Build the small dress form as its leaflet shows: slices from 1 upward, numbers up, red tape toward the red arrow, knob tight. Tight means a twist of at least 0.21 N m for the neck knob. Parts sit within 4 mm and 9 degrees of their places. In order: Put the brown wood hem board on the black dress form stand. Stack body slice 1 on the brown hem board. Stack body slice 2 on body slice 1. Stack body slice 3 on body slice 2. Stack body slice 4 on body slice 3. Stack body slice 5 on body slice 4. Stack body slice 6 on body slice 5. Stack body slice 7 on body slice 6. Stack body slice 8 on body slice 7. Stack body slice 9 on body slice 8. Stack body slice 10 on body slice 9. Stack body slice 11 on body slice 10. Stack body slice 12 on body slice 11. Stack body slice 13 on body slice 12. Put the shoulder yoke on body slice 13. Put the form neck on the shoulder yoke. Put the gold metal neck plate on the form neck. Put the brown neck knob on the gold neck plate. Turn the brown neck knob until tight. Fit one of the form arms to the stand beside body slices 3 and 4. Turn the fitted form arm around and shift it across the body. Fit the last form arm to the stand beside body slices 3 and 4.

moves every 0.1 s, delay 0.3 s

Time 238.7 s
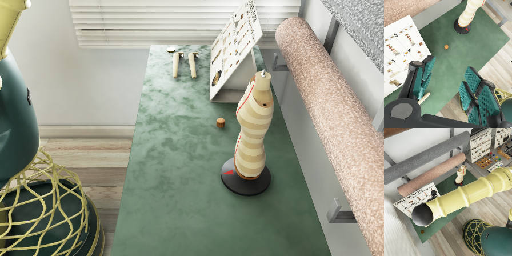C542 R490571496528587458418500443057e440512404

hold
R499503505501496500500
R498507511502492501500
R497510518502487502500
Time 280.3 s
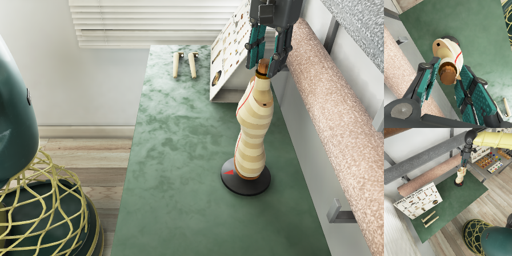C542 R538583396500600501425500566039e434519333

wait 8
R500500501500493500500
R500500501500481500500
R500500500500472500500
R500500500500469500500
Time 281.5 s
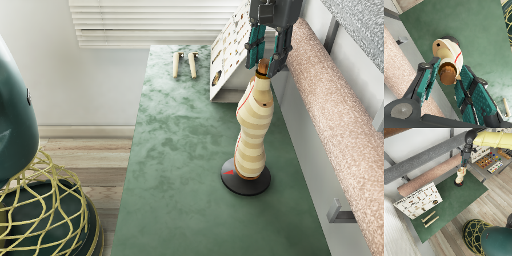C542 R538582395500600501425500566039e434519333

R500500500500469500500
R499499500500469500500
R499499500500469500500
R500500501500469500500
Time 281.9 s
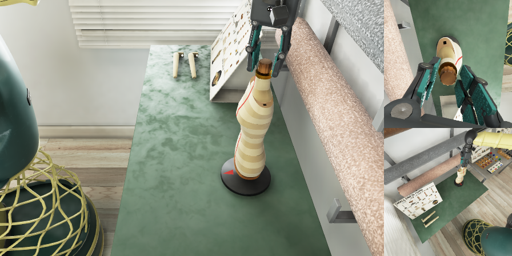C542 R538583396500600501406500535039e437523330

R500500501500469500500
R499500501500469500500
R499500500500470500500
R499500501500470500500
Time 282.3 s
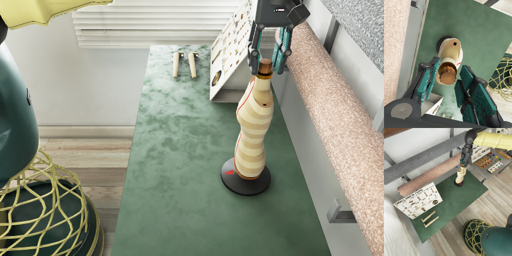C542 R538582395500600501401500489039e440528325

R500499501500469500500
R500500500500469500500
R500500500500469500500
R500500501500469500500
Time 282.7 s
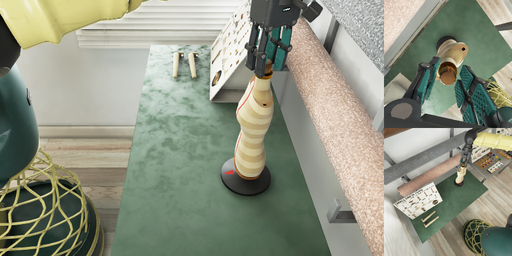C542 R538582396500600501416500446039e442533322

R499499501500469500500
R499500500500470500500
R499499500500470500500
R499500501500469500500
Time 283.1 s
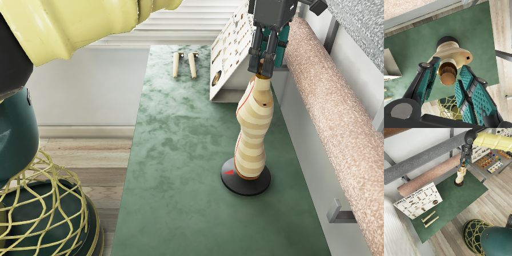C542 R538582396500600500449500414039e445537320

R499500501500469500500
R500500501500469500500
R500499501500469500500
R500499501500469500500
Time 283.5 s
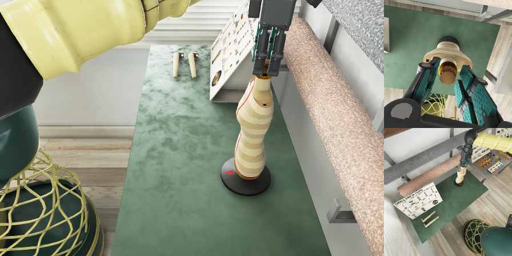C542 R538582396499600500493500400039e447541318

R499500500500469500500
R499500500500469500500
R499500501500470500500
R500499501500477500500
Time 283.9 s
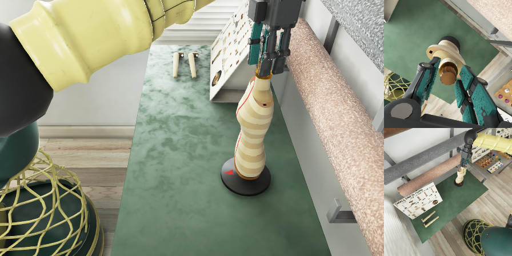C542 R538582396499600500539500408039e449544317

R500499500499488500500
hold
hold
hold
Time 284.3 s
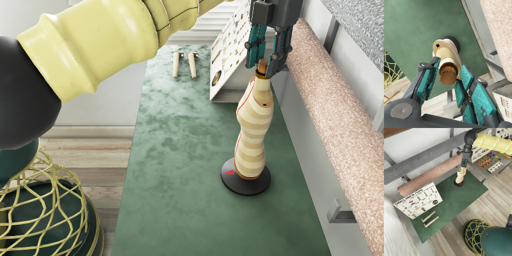C542 R538583396500600500573500432039e451547316

hold
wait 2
R499500501500500500461
hold
hold
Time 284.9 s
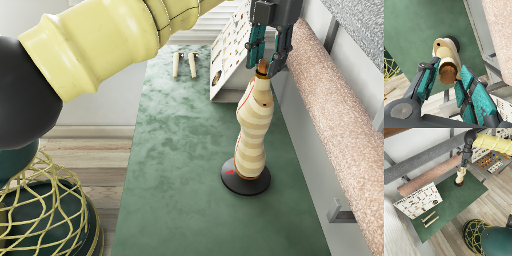C542 R538582395500600499575500434039e451547316

hold
hold
hold
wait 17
R500499500500509500500
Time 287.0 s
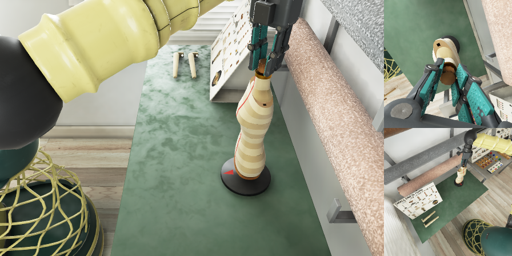C542 R538582396500600499575499434025e451547316

R500499500500525500500
R500499501500536500500
R500499501500540500500
R500499501500540500500
R500499500500540500500
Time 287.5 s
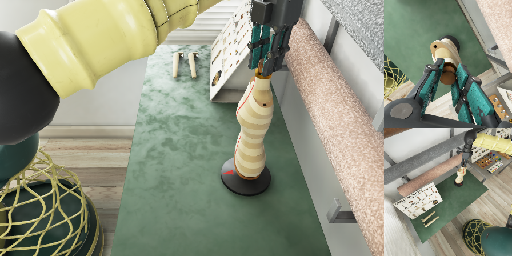C542 R538582396499600499557500418025e450546317

R499499500500540500500
R499499500500540500500
R499499500500540500500
R500499501500540500500
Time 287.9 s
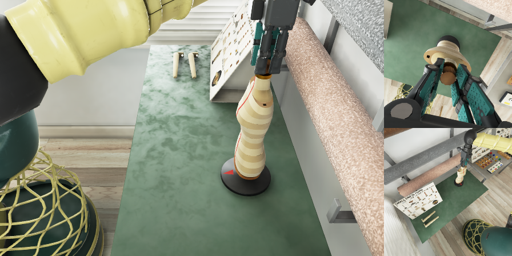C542 R538583396499600500501500400025e448542319

R500499501500540499500
R500499501500540499500
R499499501500540500500
R499499501500540500500
